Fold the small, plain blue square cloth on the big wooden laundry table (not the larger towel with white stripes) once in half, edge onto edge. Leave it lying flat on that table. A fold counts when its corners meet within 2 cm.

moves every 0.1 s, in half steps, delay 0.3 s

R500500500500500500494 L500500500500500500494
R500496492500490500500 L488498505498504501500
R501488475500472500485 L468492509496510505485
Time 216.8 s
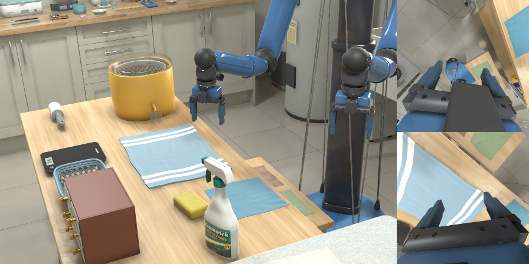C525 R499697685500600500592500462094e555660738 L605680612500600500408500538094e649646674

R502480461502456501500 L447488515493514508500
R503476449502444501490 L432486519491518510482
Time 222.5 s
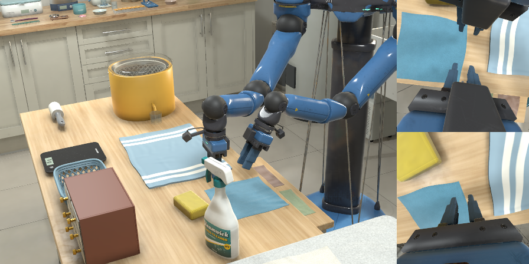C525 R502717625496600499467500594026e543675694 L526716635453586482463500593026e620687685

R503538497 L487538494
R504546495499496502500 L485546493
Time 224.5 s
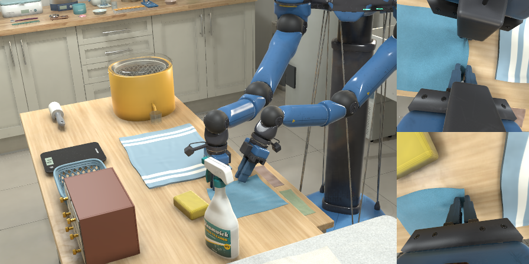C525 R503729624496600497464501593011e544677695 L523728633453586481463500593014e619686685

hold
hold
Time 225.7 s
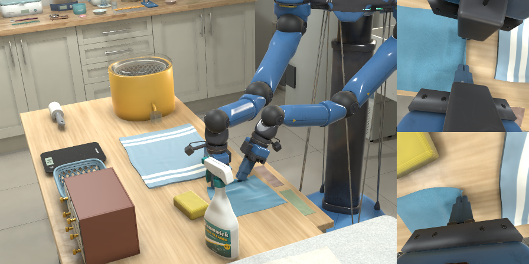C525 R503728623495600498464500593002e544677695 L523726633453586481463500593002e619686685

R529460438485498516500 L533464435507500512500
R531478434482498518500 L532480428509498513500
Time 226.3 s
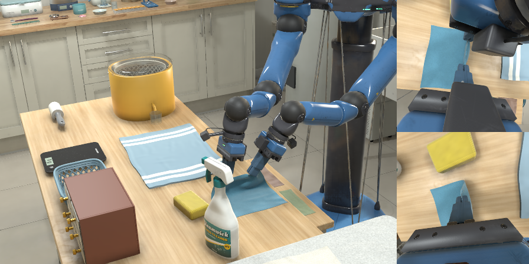C525 R511714606479596483462508592002e552675689 L532713614443581487463488592002e624683674

R523540453488498513500 L524540449505498510500
R514538469491498510500 L517538465502500507500
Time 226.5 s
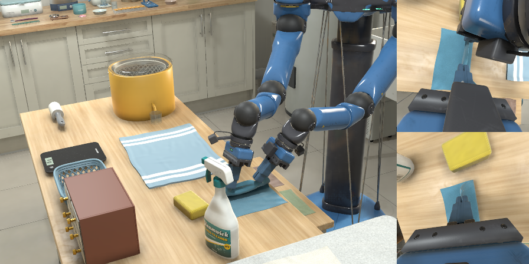C525 R514716599473593477460512591002e555674688 L536715606438578489464484592002e627682669

R508528481494500506500 L510530482501500504500
R502516492 L504516493
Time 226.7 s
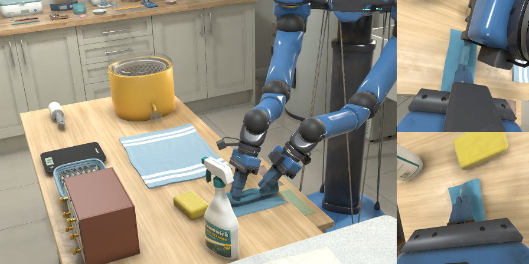C525 R517720593468590472459514590002e559673686 L539719600435575491464480591002e630680665

hold
hold
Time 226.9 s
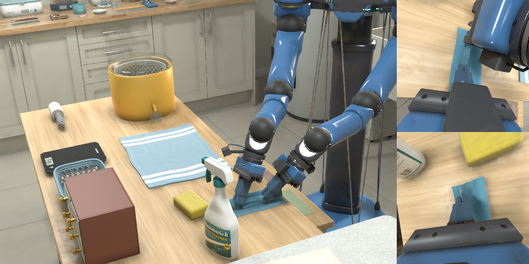C525 R519724590465588469458515590002e561673685 L540722596433574491464478591002e631678663

hold
hold
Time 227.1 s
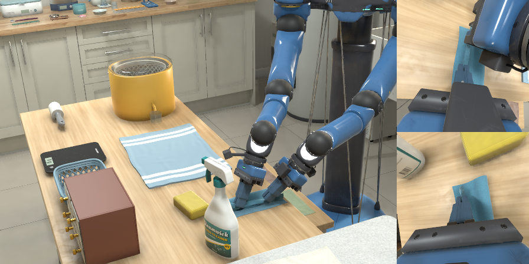C525 R519725589465588469458515590002e561672685 L540724596433573491464478591002e631677662

R500500500500500500540 L501500502501500498540
hold
L500500500
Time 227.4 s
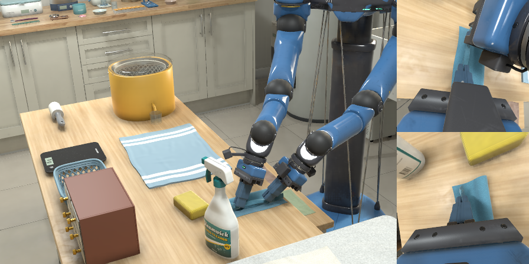C525 R519725589465588468458515590002e561672685 L540724596433573491464478591002e631677662

hold
hold
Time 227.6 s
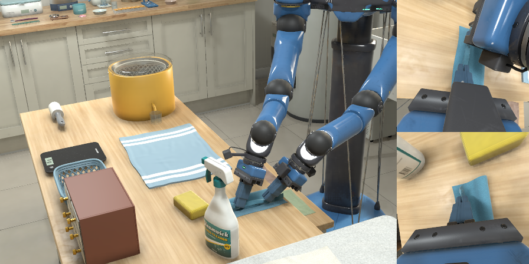C525 R519725589465588469458515590002e561672685 L540724596433574491464478591002e631677662

hold
R501494502 L502496501
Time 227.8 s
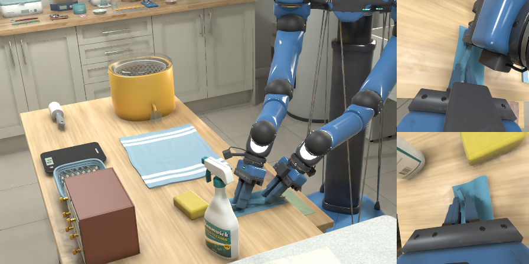C525 R519725589465588469458515590022e561672685 L540724596433574491464478591020e631677662

R505476506 L508478502
R508456509500500500525 L515458505500500500525
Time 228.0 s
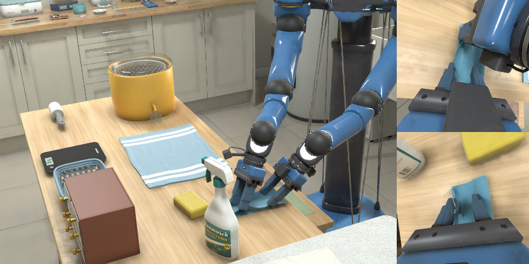C525 R519725589465588468458515590042e561672685 L540724596433574491464478591042e631677662

R509432517 L529436513
R510418530500500500540 L542420521499500502540
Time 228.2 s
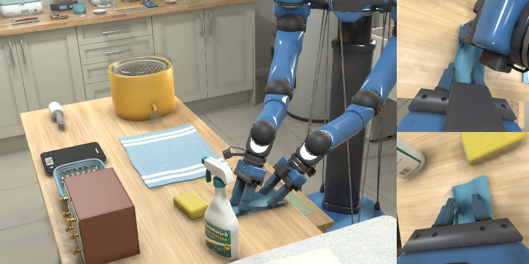C525 R519725589465588468458515590042e561672685 L541724596433574491464478591042e631677662

R505424545500500500540 L554424535502500501540
R499438556500500500540 L565436547502500501540
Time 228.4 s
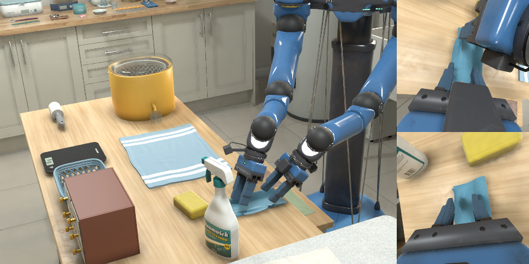C525 R520720590465588468458516590042e562674686 L542719596433574491464478591042e633679663

R497454564500500500538 L571452555500502500534
R495464565 L572464560
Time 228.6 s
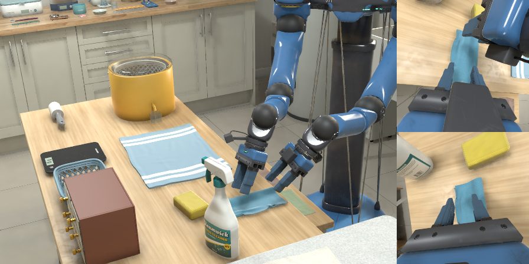C525 R521711593465588468458516589042e562677687 L547711599433574491464478591045e635684665

R494474561 L567472556
R495484551 L555480544
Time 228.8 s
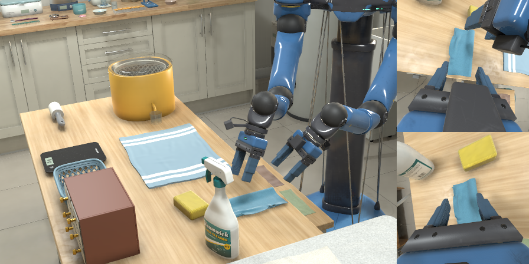C525 R521704599465588468458516589070e562682690 L554703604433574491464478590074e639690667

R498494529 L530490526
L508498509
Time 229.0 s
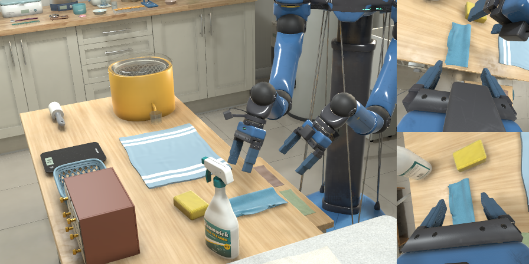C525 R520700607465588467458516589083e562686693 L562699610433574491464478591094e643696670

hold
R499500502
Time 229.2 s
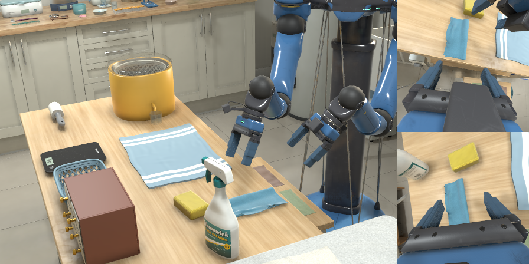C525 R520698612465588467458516589094e561689696 L568697615433574491464478591094e646700673

R499498502
hold
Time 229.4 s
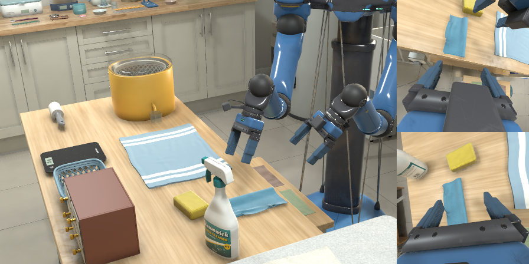C525 R520697613465588467458516589094e561690696 L569696617433574491464478591094e646701673

hold
hold
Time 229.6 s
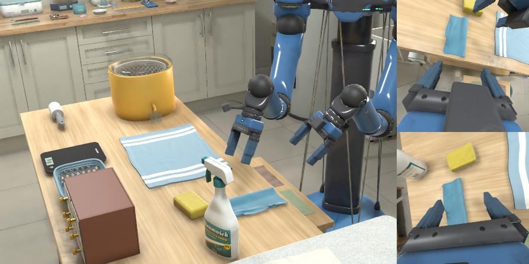C525 R520698613465588468458516589094e561690696 L569697616433574492465478591094e646701673

hold
hold
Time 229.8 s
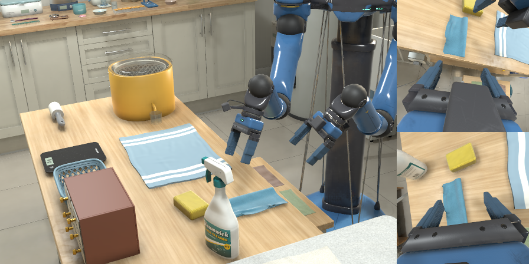C525 R520697613465588468458516589094e561690696 L569696616433574492465478591094e646701673

hold
hold
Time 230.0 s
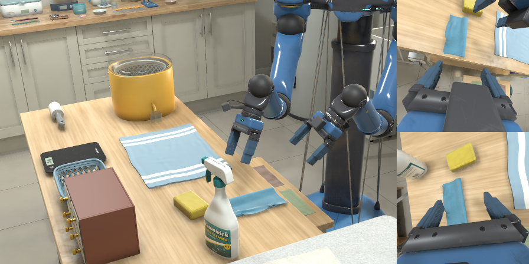C525 R520697613465588468458516589094e561690696 L569696616433574492465478591094e646701673

hold
hold
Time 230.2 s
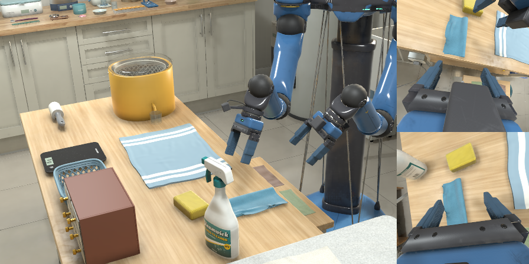C525 R520697613465588468458516589094e561690696 L569696616433574492465478591094e646701673

hold
hold
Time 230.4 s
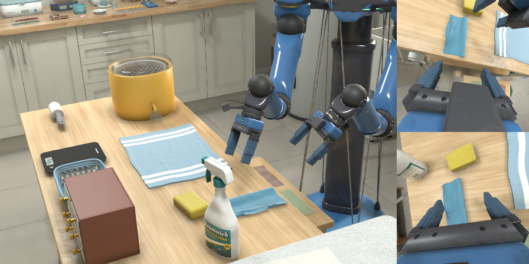C525 R520697613465588468458516589094e561690696 L569696616433574492465478591094e646701673

hold
hold
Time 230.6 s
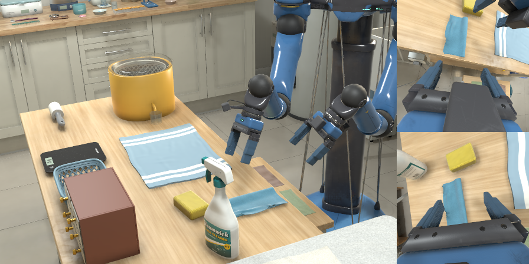C525 R520697613465588468458516589094e561690696 L569696616433574492465478591094e646701673

done
